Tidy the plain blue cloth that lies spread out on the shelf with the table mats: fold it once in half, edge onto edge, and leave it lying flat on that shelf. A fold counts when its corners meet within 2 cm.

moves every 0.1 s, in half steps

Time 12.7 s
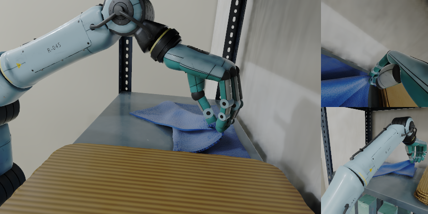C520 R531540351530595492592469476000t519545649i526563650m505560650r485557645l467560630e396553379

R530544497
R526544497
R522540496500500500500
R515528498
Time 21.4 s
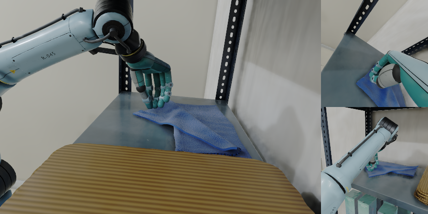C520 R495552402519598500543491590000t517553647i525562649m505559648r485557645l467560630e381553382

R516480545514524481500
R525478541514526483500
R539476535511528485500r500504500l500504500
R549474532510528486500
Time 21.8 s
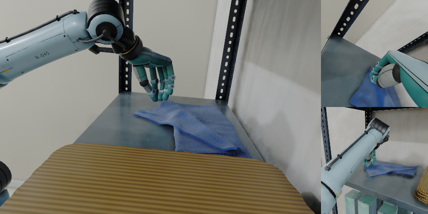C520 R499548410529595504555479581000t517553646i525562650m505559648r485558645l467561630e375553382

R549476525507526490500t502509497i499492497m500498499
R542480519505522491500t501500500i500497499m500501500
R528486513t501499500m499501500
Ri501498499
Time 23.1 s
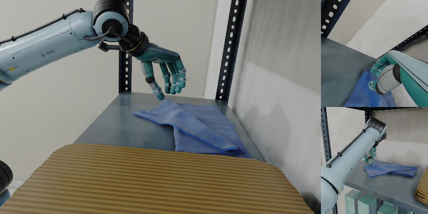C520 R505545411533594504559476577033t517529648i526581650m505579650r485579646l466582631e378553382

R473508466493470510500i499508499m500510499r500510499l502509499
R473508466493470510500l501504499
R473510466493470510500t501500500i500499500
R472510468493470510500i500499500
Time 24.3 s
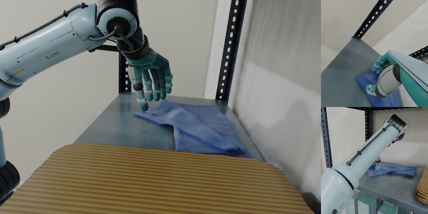C520 R494549399520598505527489596048t518522648i525588649m505589649r485589645l467592630e387553381

R504508501494496505500
R508516502489494507500
R510524503484492510500
R508528502484492510500
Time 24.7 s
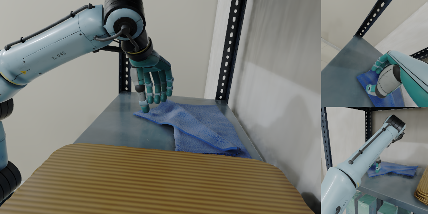C520 R494550399517598502525493597048t518522648i525588649m505589649r485589645l467592630e390553381

R506530502
R504532501
R500522500
R500512500
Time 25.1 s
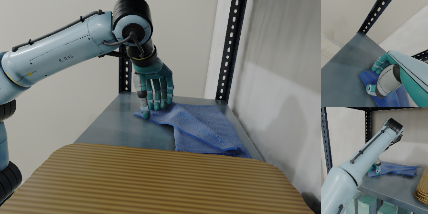C520 R495556399514599497522500597048t518522648i525588649m505589649r485589645l467592630e391553381

hold
hold
Rt500502500i500499500m500498500r500498500l500498500
R504506499t500505500i500495500m500495500r500495500l500495500
Rr500495500l500495500
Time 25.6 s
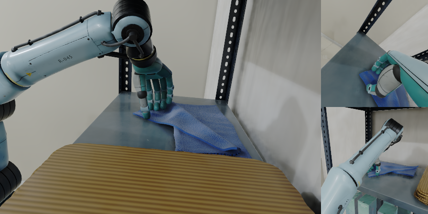C520 R495556399514599498522499597045t518524648i525587649m505587649r485587645l467590630e391553381

R506506500t500504500m500495500r500495500l500495500
Rt500504500i500496500m500495500r500495500l500495500
R504506499i500496500m500495500r500495500l500495500
R504506499t500504500i500496500m500495500r500495500l500495500
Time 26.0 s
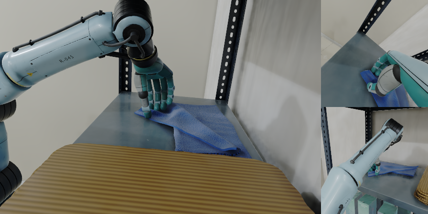C520 R495556399514599498522499597034t518529648i525581649m505580649r485580645l467582630e391553381

R504506499t500504500i500496500m500495500r500495500l500495500
R506506500t500504500i500496500m500495500r500495500l500495500
Rt500504500i500496500m500495500r500495500l500495500
Rt500505500i500497500m500495500r500495500l500495500
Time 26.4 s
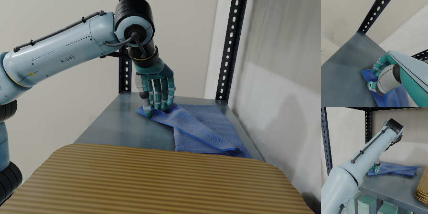C520 R496556399514599497522499597024t517533648i524576649m505574649r485574645l467576630e392553381

R504506499i500497501m500495500r500495500l500495500
Rt501505500i501497501m500495500r500495500l501495500
Rt501505500i501497501m500494500r500495500l501495500
Rt500505500i500495500m500494500r500494500l500495500
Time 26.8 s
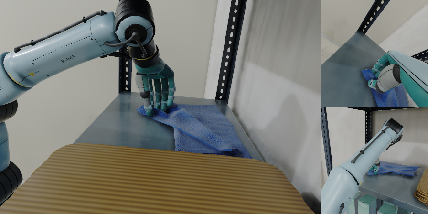C520 R496555399514599498522499597014t518538648i525572649m505569649r485568645l467570630e392553381

Rt500505500i500495500m500494500r500494500l500495500
Rt500505500i500494500m500494500r500494500l500495500
R502504499t500505500i500495500m500494499r500494500l500495500
R502496507503506497500t500506500i500495500m500494499r500495500l500495500
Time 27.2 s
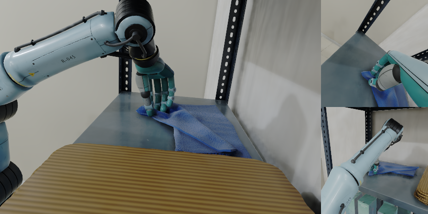C520 R496555400514599498522499597004t517542649i525565649m504562650r485560645l467563630e392553381

R500484515508512494500t501507499i500494500m500494499l500496500
R499476525514520490500t501503499i500494500
R497472530517524486500t501506499i500493499m501497499
R496476534517526484500t501513497m501496498
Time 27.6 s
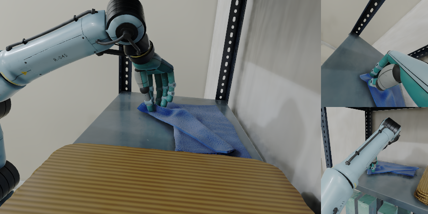C520 R497552404519598503533491594003t517541650i525562650m505560651r485557645l467560630e388553381

R497478537517528484500t502520494i499493497m501494497
R506480535515528484500t503524492i499489496m500492496
R519480535515530486500
R533476529512532487500
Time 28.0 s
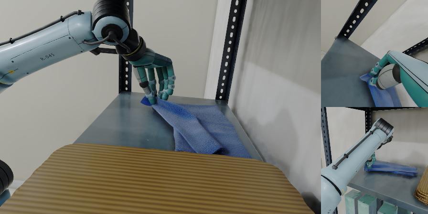C520 R499549410528596507546480586001t517543649i526562650m504561651r485557645l467560630e379553382

R546476527510532488500
R547474523507530490500
R542478519505526491500
R528484513
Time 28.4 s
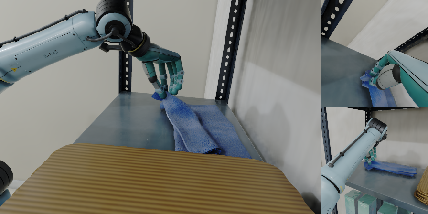C520 R506545413533594506559475577001t517543649i526562650m503561651r485557645l467560630e379553382

R512492508502508494500
hold
hold
hold
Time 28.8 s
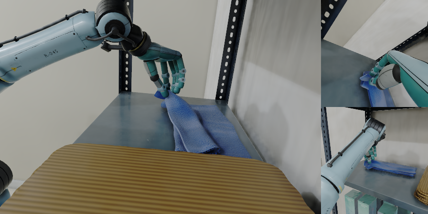C520 R507544414535593505560473575001t517543649i526562650m503561651r485557645l467560630e378553382

hold
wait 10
R513500504502508501500
R527502506501516502500
R543504511503524503500
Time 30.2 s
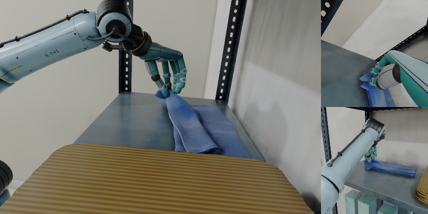C520 R509544414535594505563473573001t517543649i526562650m503561651r485557645l467560630e379553382

R548504513503530503500
R550504515504532501500
R550506515504532501500
R546506514506532502500
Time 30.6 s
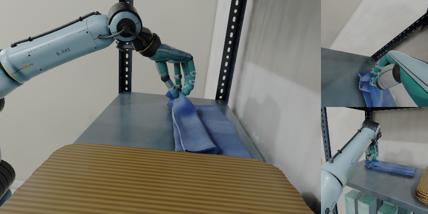C520 R516545416534594501573473562001t517543649i526562650m503561651r485557645l467560630e384553382

R544510514507532504500
R540510512509530505500
R538510512509530505500
R538512512511524505500
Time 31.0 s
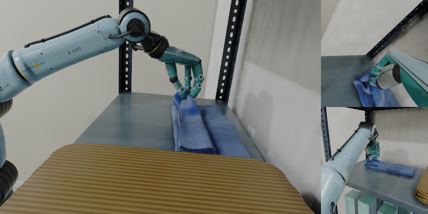C520 R524547418531595500585473545001t516543649i526562650m503561651r485557645l467560630e389553383

R540516514513520506500
R538516512513514504500
R536518511511508504500
R525514508508504502500
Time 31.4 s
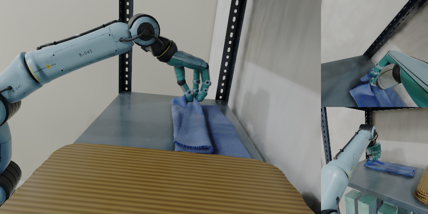C520 R529549420528596503589473535000t516543649i526562650m503561651r485557645l467560630e394553384

hold
hold
R502500501
hold
hold
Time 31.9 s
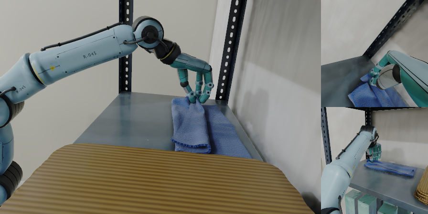C520 R532550421527596505590473534000t516543649i526562650m503561651r485557645l467560630e396553384

Rt500497499i499503501m501504500r500503500l500503500
Rt500496499
Rt500495500i499503501r500503500
Rt499492500i499503501m501504500r501503500l500503500
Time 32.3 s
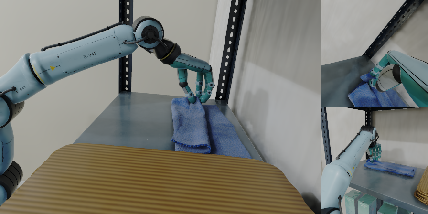C520 R532550421527596505590473534007t516540648i525565651m504565651r485560645l467563630e396553384

Rt499492500i499503501m501504500r501503500l500503500
Rt499492500i499503501r501503500l500503500
Rt499490500i499503501m500504500r501503500l500504500
Rt499492500i500503501m500504500r501503500l500504500
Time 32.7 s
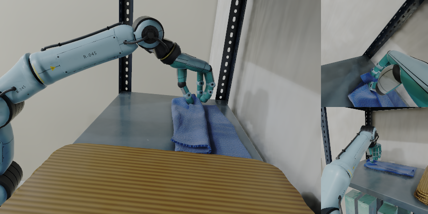C520 R532550421527596505590473534021t515530648i524568652m505569651r486564645l467566630e396553384

Ri500503501r500503500l500505501
Ri500503501m500504500r500503500l500505501
Rt500499500i500503501m500504500r500503500l500505501
Rt500501500i500503501r500503500l500504500
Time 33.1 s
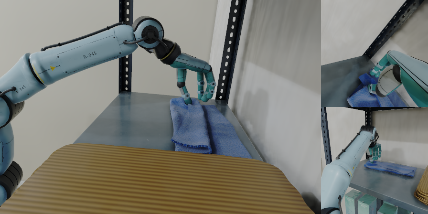C520 R532550421527596505590473534030t514525648i524572652m505574651r487568645l467573631e396553384

Ri500503501m500504500r500503500l500504500
Ri500503500m500504499r500503500l501504500
Rt503511500i501501499m500499499r499505500l500502499
R497496497504506495500t503508500i501505498m500501499r499508500l500504499
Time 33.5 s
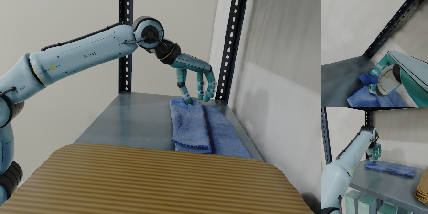C520 R532550421527596505590473534029t515528648i524571652m505578650r486572645l467577631e396553384

R495494494503510490500t503502499i501510498m500504499r499510500l500507499
R492490491505516485500t501494500i500512497m500508500r499511500l500510500
R491488489505518483500t501493500i500509498m500507500l500508500
R491488489506520481500
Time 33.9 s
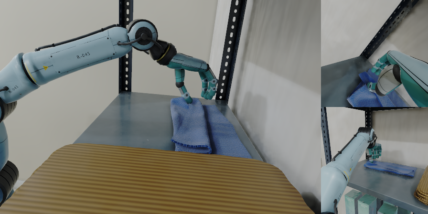C520 R532549420534594505590466526037t518528648i525583650m505584649r485584645l467587630e390553383

R491486489506520481500t500498500
R493488489506520481500
R493488489504520480500
R493488489504522480500
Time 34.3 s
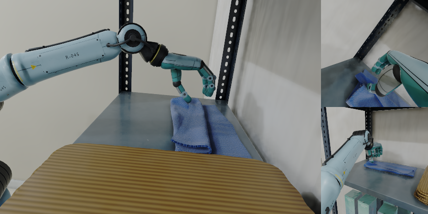C520 R531547418543590504589457516041t518527648i525585649m505585649r485585645l467588630e383553382

R492488491504522480500
R493488489506520481500
R491490487506520481500
R487492475505516485500
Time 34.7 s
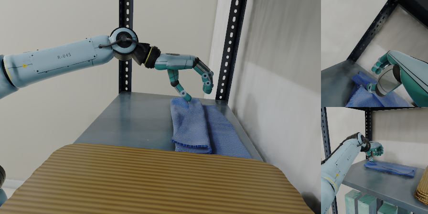C520 R530545416554584500584446503041t518527648i525585649m505585649r485585645l467588630e377553380

R479494460504514489500
R471496443
R466500433
R464502426
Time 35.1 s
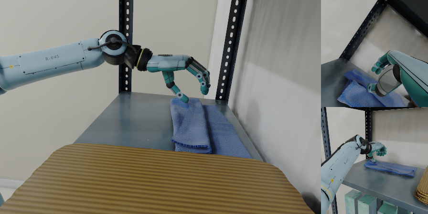C520 R526544408559581498581441497041t518527648i525585649m505585649r485585645l467588630e370554378

R464502426
R464502426
R467504429
R484514443
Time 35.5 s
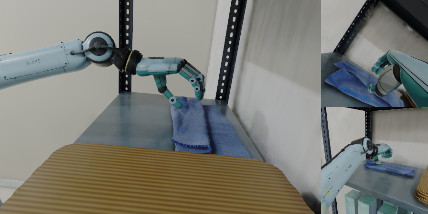C520 R520545396559581498581441497041t518527648i525585649m505585649r485585645l467588630e361555379

R508528461
R540528479
R564518490
R575500494
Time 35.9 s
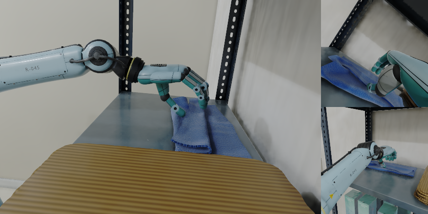C520 R523548391558581498581441497041t518527648i525585649m505585649r485585645l467588630e363555380

R578488497
R580484497
R580484497
R580488497
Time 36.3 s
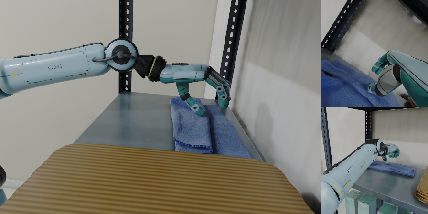C520 R537546390558582498581442497041t518527648i525585649m505585649r485585645l467588630e377553381

R576488496
R554484487
R525480474
R486474462
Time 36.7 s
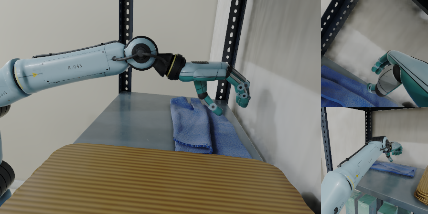C520 R547544388558582498581442497041t518527648i525585649m505585649r485585645l467588630e387553382

R461474457
R451474456499500498500
R452478460
R467488471
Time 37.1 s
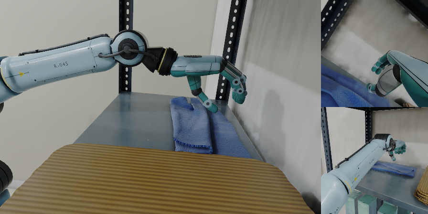C520 R541540381559581498581441497041t518527648i525585649m505585649r485585645l467588630e382553382

hold
R494498494
hold
hold
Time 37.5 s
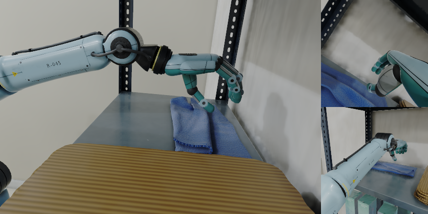C520 R538539379559581498581441497041t518527648i525585649m505585649r485585645l467588630e380553382

hold
R486506519
R472512535
R459516552
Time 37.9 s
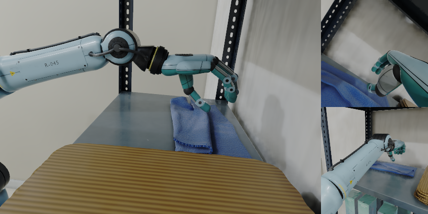C520 R536540382559581497581441497041t518527648i525585649m505585649r485585645l467588630e378553382

R453520557
R452522561
R453522559
R470532549
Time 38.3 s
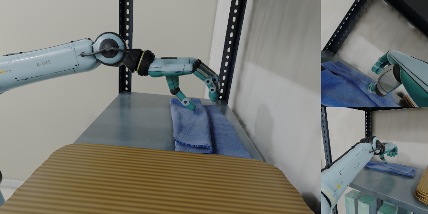C520 R529543391559581497580441497041t518527648i525585649m505585649r485585645l467588630e369554381

R491542535
R528536519
R554520508
R571498501
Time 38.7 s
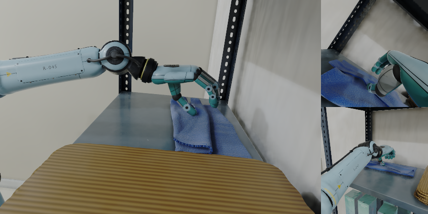C520 R533549395559581497581441497041t518527648i525585649m505585649r485585645l467588630e370554380

R578486499
R578480497
R578480497
R566480489
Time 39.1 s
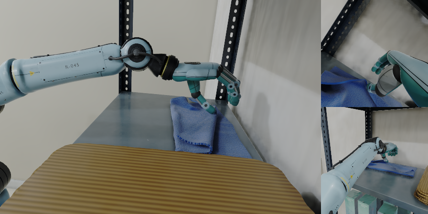C520 R545546395558581498581442497041t518527648i525585649m505585649r485585645l467588630e383553382

R548480479
R511478464
R479478452
R457478443
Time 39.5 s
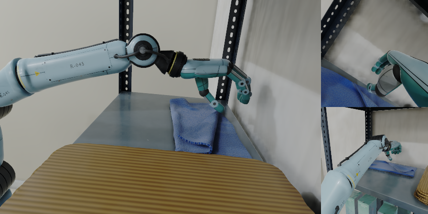C520 R548543390559581498581441497041t518527648i525585649m505585649r485585645l467588630e388553382

R449480442
R452480445
R456484453
R470488468
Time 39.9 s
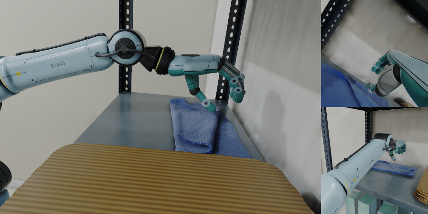C520 R539539380559581498581441497041t518527648i525585649m505585649r485585645l467588630e381553382

hold
R495498494
hold
hold
R481504488
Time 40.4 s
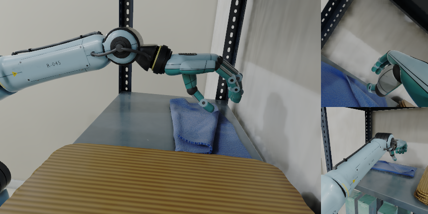C520 R538539379559581498581441497041t518527648i525585649m505585649r485585645l467588630e380553382

R462508474
R443512462
R436514455
R432516454
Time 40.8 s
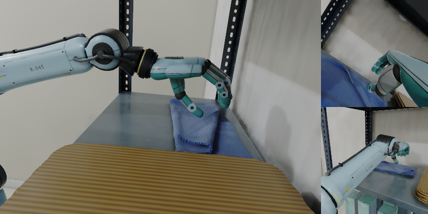C520 R529541373559581498580441497041t518527648i525585649m505585649r485585645l467588630e372554383

R431514454
R432516454
R434516455
R444526458
